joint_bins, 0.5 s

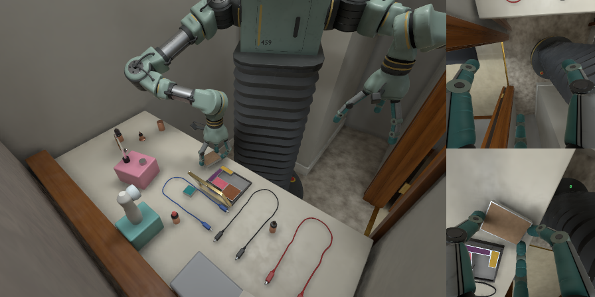R joints 58 44 -93 125 -154 100 92, 338 -182 25, 0 0 -100, -77 64 0, 61, tips 0 -73 147, 18 12 147, -18 12 147. L joints 81 61 -71 133 -130 126 -63, 359 275 260, 0 0 -100, 0 -100 0, 142, tips 0 82 147, 71 -41 147, -71 -41 147. Torso joints 439. Base. Camera 950 4 652, -71 -18 -68, -22 97 -3

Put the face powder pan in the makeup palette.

130 128 129 131 129 131 128 83 128 129 128 129 127 128 128 127 127 128 128 128 128 128 128 128 255 128 128 128 128 128 128 128 128 128 128 128 128 128
